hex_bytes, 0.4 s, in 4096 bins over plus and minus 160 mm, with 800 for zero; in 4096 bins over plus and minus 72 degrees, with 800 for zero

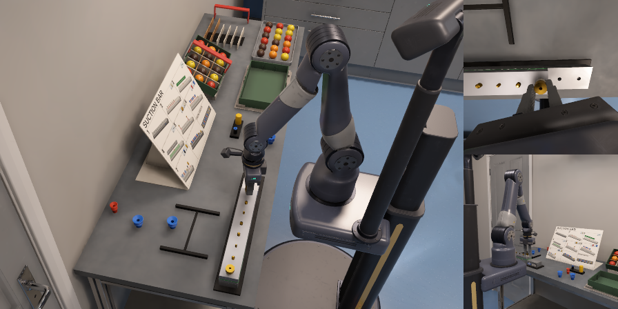R 108 1129 983, -1 100 0, -7 0 100, 25. Base. Camera 1213, 3 71 71, 100 -5 0

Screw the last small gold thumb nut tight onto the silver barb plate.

7FA7FE8017FB802BE8DDB800800800
